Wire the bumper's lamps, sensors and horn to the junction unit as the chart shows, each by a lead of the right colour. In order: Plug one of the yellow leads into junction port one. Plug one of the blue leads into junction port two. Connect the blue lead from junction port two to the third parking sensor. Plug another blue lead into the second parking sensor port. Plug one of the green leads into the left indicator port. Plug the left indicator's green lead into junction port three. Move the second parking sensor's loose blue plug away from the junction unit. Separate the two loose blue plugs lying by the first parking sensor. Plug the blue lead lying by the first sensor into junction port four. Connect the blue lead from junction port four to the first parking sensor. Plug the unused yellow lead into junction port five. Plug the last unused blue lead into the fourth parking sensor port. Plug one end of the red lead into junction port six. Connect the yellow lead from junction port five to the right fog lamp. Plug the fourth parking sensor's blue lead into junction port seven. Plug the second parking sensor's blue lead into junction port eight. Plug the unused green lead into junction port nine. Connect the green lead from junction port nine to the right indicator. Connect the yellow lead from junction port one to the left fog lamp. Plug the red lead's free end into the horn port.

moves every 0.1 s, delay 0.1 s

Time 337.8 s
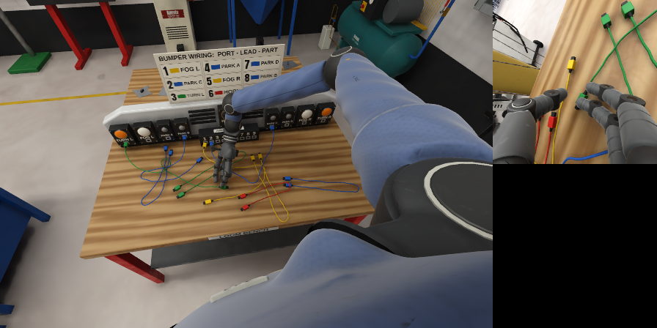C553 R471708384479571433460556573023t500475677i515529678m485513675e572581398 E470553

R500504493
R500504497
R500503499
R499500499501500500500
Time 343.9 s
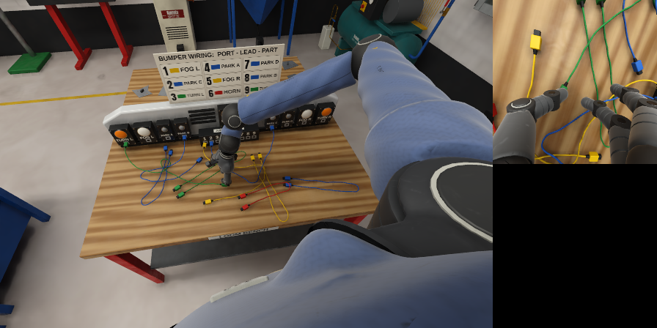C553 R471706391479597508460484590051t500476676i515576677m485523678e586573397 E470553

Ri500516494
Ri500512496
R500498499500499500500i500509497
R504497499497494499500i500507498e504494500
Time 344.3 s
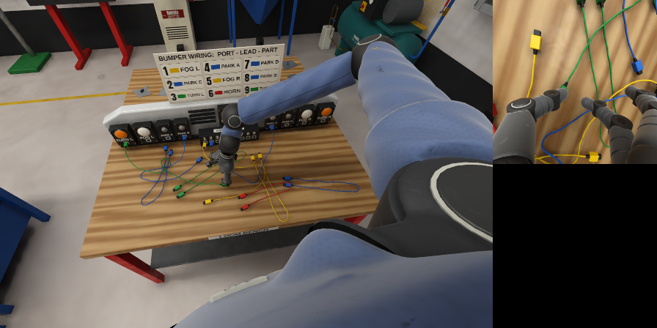C553 R471706391479597508460484590061t500476676i515598670m485523678e586573397 E470553

R510495500494487499500i500507497e507490499
R515494501492480498500i500507497e507487500
R519493501490474496500i500507497
R520492500488470494500i500506498
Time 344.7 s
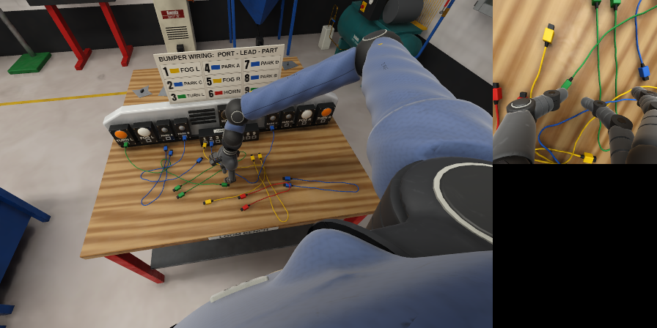C553 R475705391480598498444491582066t500476676i515607667m485523678e588569397 E470553

R520492501487469493500i500505498
R520493501488469491500i500506497
R521493501489469490500i500506496e457485512
R521494499490469489500i500506496
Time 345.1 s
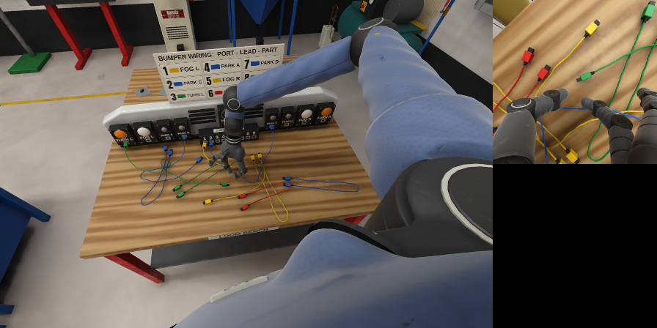C553 R484702391495597476414509550070t500476676i515614664m485523678e581563399 E470553

R519495499492470488500i500506496
R517498498494474489500i500505497
R512501498496480491500i500505497
R508508499498488494500i500504497
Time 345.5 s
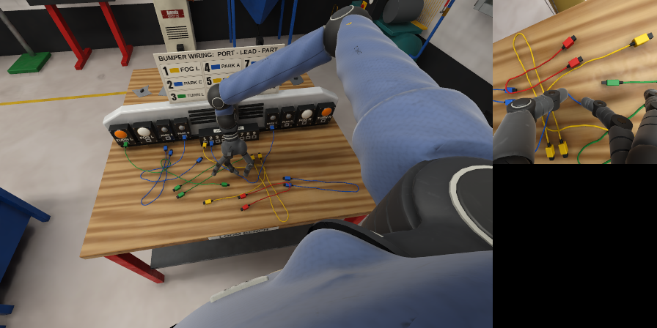C553 R494701391521592467404525509073t500476676i515622659m485523678e564559403 E470553

R503513499
R501510499500498498500e487506500
hold
R499499498
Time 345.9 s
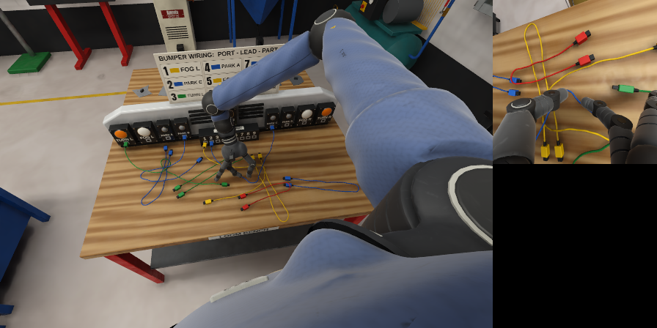C553 R497706391530590468405531498075t500476676i515626656m485523678e556561404 E470553

hold
R501499498
R508499498
R516499497
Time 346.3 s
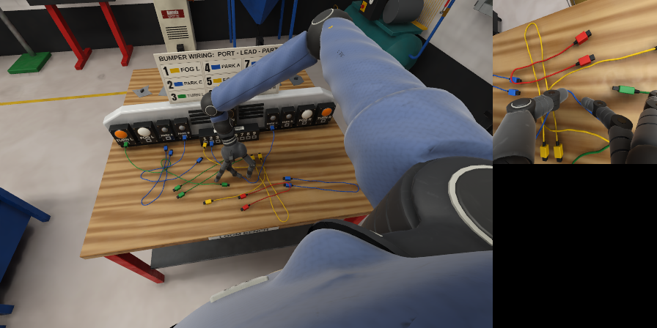C553 R497706391530590468405531497075t500476676i515626656m485523678e555561404 E470553

R520499496
R518500495
R512502497
R504504498
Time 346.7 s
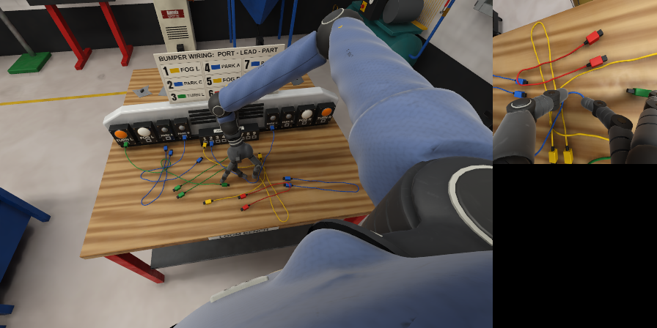C553 R504706390530590468405531497075t500476676i515626656m485523678e562560403 E470553

R500506498
R500506498
hold
R500500499i500502498
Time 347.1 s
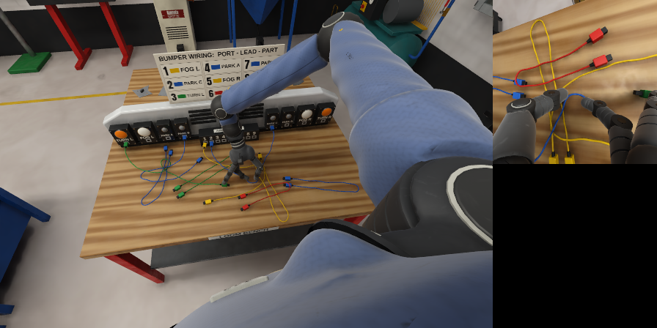C553 R505709390530590468405531497076t500476676i515627655m485523678e562562403 E470553

Ri500504496
hold
R499499499501501499500
R499498499503501499500i500501499
